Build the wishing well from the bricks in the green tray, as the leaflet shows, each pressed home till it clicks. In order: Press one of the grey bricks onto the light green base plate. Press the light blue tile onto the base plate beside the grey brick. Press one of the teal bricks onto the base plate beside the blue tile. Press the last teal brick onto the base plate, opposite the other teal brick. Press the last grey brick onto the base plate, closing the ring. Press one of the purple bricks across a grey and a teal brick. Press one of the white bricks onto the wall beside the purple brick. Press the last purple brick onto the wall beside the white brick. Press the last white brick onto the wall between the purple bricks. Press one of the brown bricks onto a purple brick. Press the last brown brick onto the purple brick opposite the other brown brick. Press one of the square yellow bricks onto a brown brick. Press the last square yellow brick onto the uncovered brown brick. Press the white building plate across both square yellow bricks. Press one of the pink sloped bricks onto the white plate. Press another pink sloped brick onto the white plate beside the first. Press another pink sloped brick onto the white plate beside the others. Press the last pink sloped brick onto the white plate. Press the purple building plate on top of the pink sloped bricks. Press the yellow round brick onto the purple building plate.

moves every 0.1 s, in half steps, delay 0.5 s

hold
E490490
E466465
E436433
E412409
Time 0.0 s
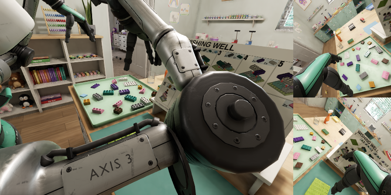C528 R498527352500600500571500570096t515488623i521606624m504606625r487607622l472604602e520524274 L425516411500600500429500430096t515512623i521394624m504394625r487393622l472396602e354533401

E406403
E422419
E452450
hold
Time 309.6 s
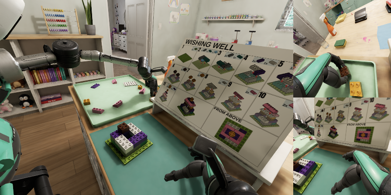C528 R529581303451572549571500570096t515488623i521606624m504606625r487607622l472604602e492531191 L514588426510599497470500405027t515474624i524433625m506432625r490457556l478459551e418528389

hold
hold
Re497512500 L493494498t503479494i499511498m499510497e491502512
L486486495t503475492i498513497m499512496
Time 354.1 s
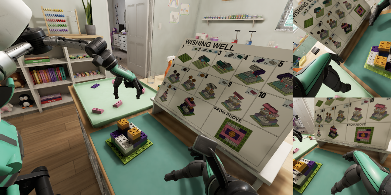C528 R529581303451572550571500570096t515488623i521606624m504606625r487607622l472604602e492532191 L482566373500600499402500480075t515498624i523408626m507408625r490460566l478461559e379518402

L492508562502466499500e494496499
L495510565500466500500
L496514566500466500500
L496514566501464502500
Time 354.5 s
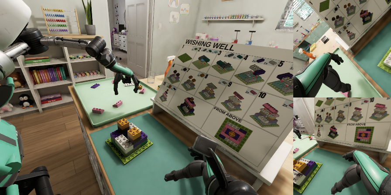C528 R529581303451572549571500570096t515488623i521606624m504606625r487607622l472604602e492532191 L479567386500600499411500455075t515498624i523408626m507408625r490460566l478461559e375519402

L495512565501464502500
L496512564500466500500
L495514565502466499500
L496514566503466500500e517498499
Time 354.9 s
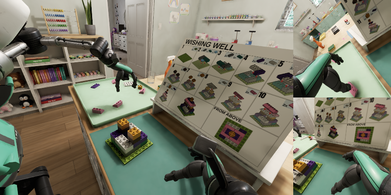C528 R529581303451572550571500570096t515488623i521606624m504606625r487607622l472604602e492532191 L478569398500600499423500437075t515498624i523408626m507408625r490460566l478461559e374519402

L496512566501466502500e522496498
L498510565500466500500e522502498
L495510565500466500500e524504499
L495508565502466499500
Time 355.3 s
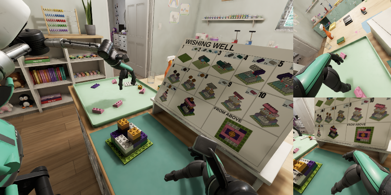C528 R529581303451572550571500570096t515488623i521606624m504606625r487607622l472604602e492532191 L477572413500600499442500419075t515498624i523408626m507408625r490460566l478461559e376520402

L495518565501466502500
L499512567503466500500
L498512565502466499500
L495510565502466499500
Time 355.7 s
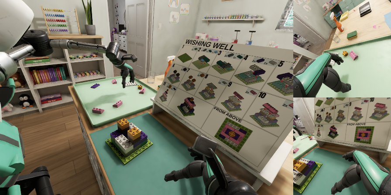C528 R529581303451572550571500570096t515488623i521606624m504606625r487607622l472604602e492532191 L476574429500600499467500405075t515498624i523408626m507408625r490460566l478461559e382520402

L495510565500466500500
L498512565500466500500
L499514567503466500500
L498514565503466500500
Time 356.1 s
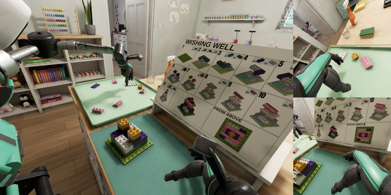C528 R529582303451572549571501570096t515488623i521606624m504606625r487607622l472604602e492532191 L475578441500600500489500401075t515498624i523408626m507408625r490460566l478461559e387522402

L497520561503472500500
L496526556502480499500
L496528541502488499500
L498528527501492502500
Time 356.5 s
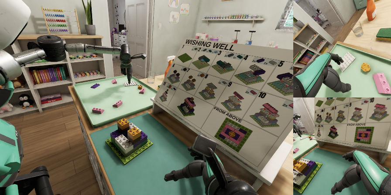C528 R529581303451572549571500570096t515488623i521606624m504606625r487607622l472604602e492532191 L475581458500600499518499402075t515498624i523408626m507408625r490460566l478461559e400527399

L500522516
L501514504
L500506503
L500502500502500499500
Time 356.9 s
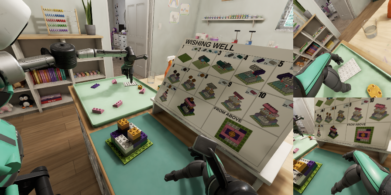C528 R529581303451572549571500570096t515488623i521606624m504606625r487607622l472604602e492532191 L474585468500600499533499406075t515498624i523408626m507408625r490460566l478461559e411532394

hold
hold
hold
L501502502e506502498
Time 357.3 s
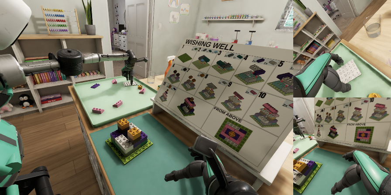C528 R529581303451572549571500570096t515488623i521606624m504606625r487607622l472604602e492532191 L473589471500600500536500407075t515498624i523408626m507408625r490460566l478461559e420537389

L501506502e514508492
L501508502e513512490
L501506502e509508493
L500508500e506508495
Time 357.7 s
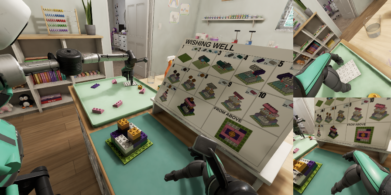C528 R529581303451572549571500570096t515488623i521606624m504606625r487607622l472604602e492532191 L474589471500600500536500407075t515498624i523408626m507408625r490460566l478461559e419537389

Le503504498
L500502500
L499504498
hold
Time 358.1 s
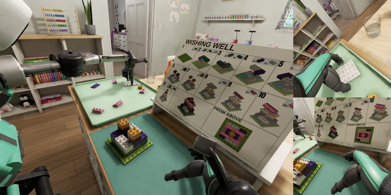C528 R529581303451572550571500570096t515488623i521606624m504606625r487607622l472604602e492533191 L474591471500600500536500407075t515498624i523408626m507408625r490460566l478461559e421538388

L498502501
L498502501
L500504500
hold
